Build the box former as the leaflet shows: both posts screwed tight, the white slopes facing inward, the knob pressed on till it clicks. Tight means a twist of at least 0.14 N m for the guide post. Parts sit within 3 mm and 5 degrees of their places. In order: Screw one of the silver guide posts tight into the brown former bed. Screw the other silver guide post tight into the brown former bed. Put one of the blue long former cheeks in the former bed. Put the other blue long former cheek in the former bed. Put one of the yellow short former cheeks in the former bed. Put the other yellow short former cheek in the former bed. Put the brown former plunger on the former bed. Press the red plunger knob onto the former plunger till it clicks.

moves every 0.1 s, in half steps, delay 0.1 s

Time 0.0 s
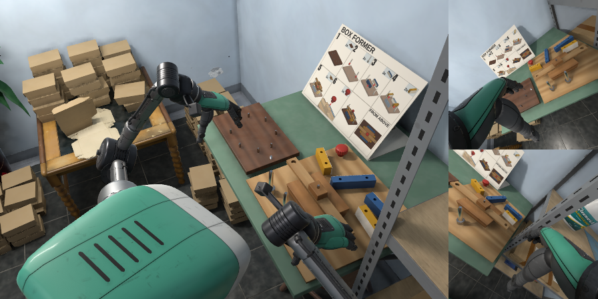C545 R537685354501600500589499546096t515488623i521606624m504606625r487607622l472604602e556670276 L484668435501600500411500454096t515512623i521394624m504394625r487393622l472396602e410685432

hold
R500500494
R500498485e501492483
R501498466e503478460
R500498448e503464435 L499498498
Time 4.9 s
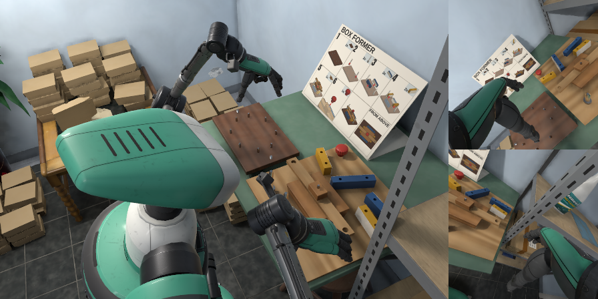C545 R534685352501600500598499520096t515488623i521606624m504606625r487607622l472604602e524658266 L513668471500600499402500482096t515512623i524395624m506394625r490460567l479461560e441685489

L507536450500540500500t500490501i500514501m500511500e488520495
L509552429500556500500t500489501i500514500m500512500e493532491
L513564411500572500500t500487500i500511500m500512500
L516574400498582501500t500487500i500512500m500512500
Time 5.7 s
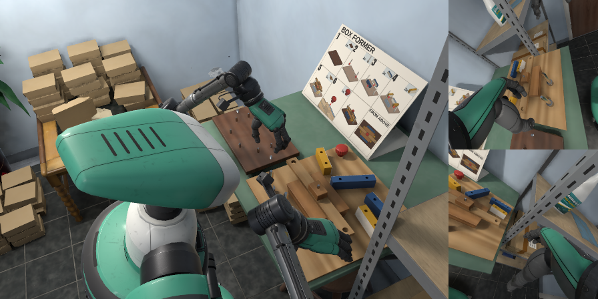C545 R534685352501600500598499520096t515488623i521606624m504606625r487607622l472604602e524658266 L518693441499600500422500562049t515486624i524423625m506420625r490460566l479461560e442696486

L507610457498536501500t500498500m500504500
L505604472500522500500t500496499i500504499m500504499
L501588483499514498500t500499500i500501500m501501500
L500564492t500496500i500502500m500502500
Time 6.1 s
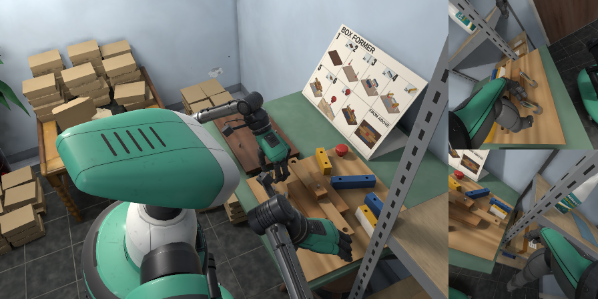C545 R534685352501600500598499520096t515488623i521606624m504606625r487607622l472604602e524658266 L519714433499600499438500578041t515481624i524426625m506425625r490460566l479461560e440705482

L499540498t500501500i500498500m500500501
L498522501i500499500
Lm500499500
hold
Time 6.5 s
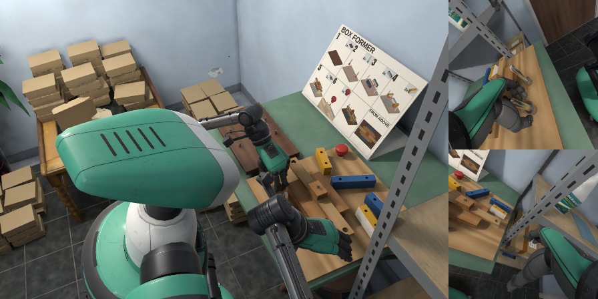C545 R534685352501600500598499520096t515488623i521606624m504606625r487607622l472604602e524658266 L519722432500600499439501579042t515481624i524425625m506425626r490460566l479461560e436710479

hold
hold
hold
L500498500
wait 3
L500506500
L500512500
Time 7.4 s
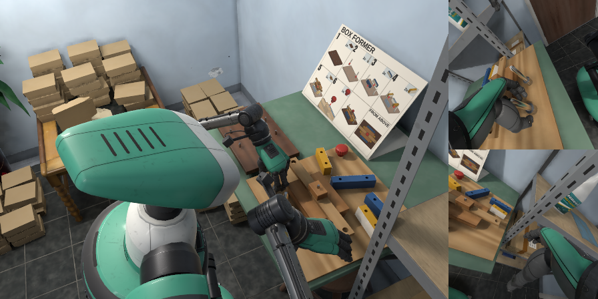C545 R534685352501600500598499520096t515488623i521606624m504606625r487607622l472604602e524658266 L519722432500600499439501579042t515482624i524425625m506424625r490460566l479461560e436710479

L498522501
L499528502
L499526502
L500518500
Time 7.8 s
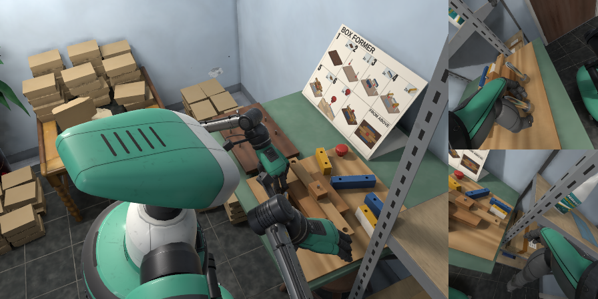C545 R534685352501600500598499520096t515488623i521606624m504606625r487607622l472604602e524658266 L519726432500600499439501579042t515482624i524425625m506424625r490460566l479461560e434711478

hold
hold
hold
L498500501t500495500i500505500m500506500
Lt500489500i500511500m500511500
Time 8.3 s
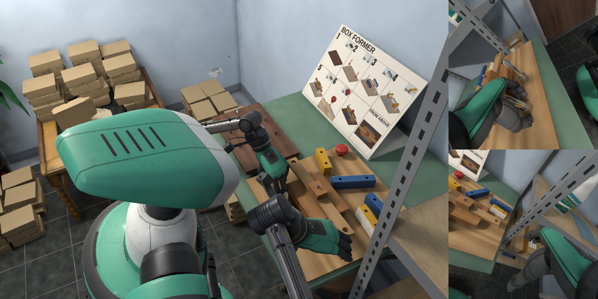C545 R534685352501600500598499520096t515488623i521606624m504606625r487607622l472604602e524658266 L519728432500600499439501579042t515482624i524425625m506425625r490460566l479461560e433712477

Lt500489500i500512500m500512500
L500500500t500490500i500507500m500505500
Lt500498500i500505500
Lt500498500i499502500m500503499
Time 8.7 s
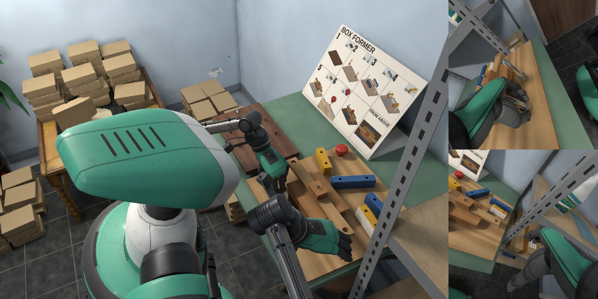C545 R534685352501600500598499520096t515488623i521606624m504606625r487607622l472604602e524658266 L519728432500600499439501579021t515471624i524436625m506435626r490460566l479461560e433712477

Lt501487496i498507498m500509497r500499498l500500498
Lt502476491i498512495m500514494r500500497
L500500500t502481493i499510496m500511495r500500497l501500497
Lt502480493i499511496m499512495r500500497
Lt501479493r500500497l501499498
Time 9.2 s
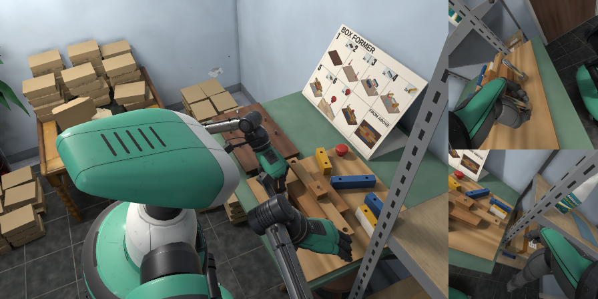C545 R534685352501600500598499520096t515488623i521606624m504606625r487607622l472604602e524658266 L519729432500600499439501579017t516470624i524439625m507437625r490460563l479461557e433712477

Lr500500497l500500498
L500494500t502478492m500512495r500500497l500500498
L500488500t502477492i498511497l500500498
L500472500m500513495r500499497l500499498
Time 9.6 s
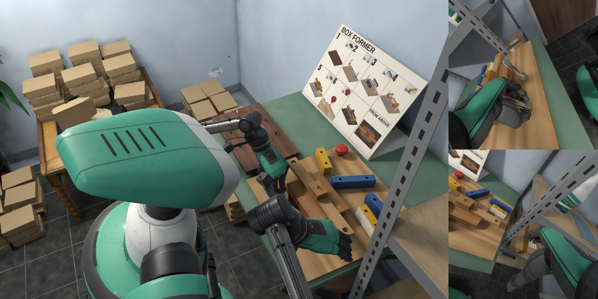C545 R534685352501600500598499520096t515488623i521606624m504606625r487607622l472604602e524658266 L519728432500600499439501579017t516470624i524439625m506437625r490460560l479460555e433712477

L500454500t502476491l500499498
L498446501i497512496l500499498
L500454500t502475490m499514494r500499499
L500470500t502477491i498511496m499513494l500499499
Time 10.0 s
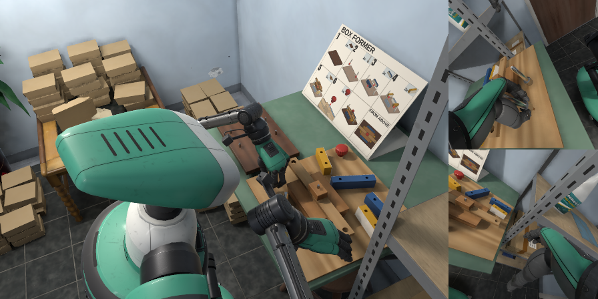C545 R534685352501600500598499520096t515488623i521606624m504606625r487607622l472604602e524658266 L519721432500600499439501579016t516469624i524439625m507437625r490459557l478459552e436710479

Lt502478492m499513495r499499499
Lt501479493i498510496m499512495r499499499
Lr499499499
Lt501480493i498509497r500498499
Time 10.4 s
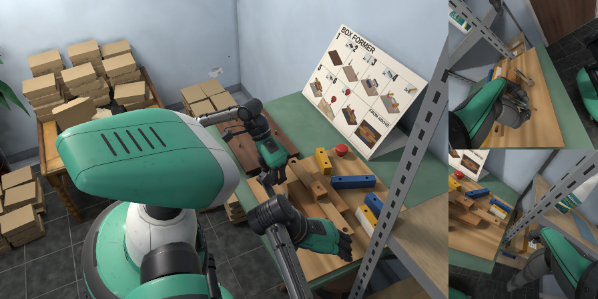C545 R534685352501600500598499520096t515488623i521606624m504606625r487607622l472604602e524658266 L519717432500600499439501579017t516470624i524439625m506437626r490458556l478458551e438708480

L500498500t501481493m500511495
L502494508500494500500r500499500
L508490521500484500500t501480493
L514484542500466500500t501479492i498510496m500512495
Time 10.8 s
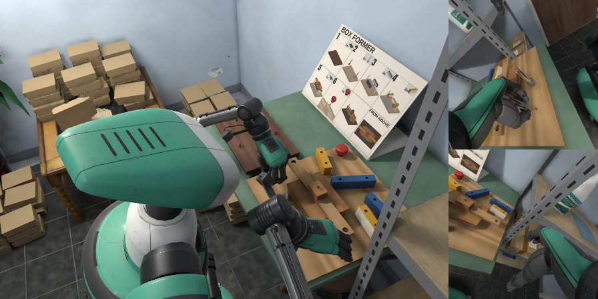C545 R534685352501600500598499520096t515488623i521606624m504606625r487607622l472604602e524658266 L519717433500600499437501578017t515470624i524439625m506437625r490457556l478458551e438708480

L519482561500450500500t501478492
L523480581500432500500
L525482595501420502500t501477492i498511497m500513495
L521484604502412501500i498511496
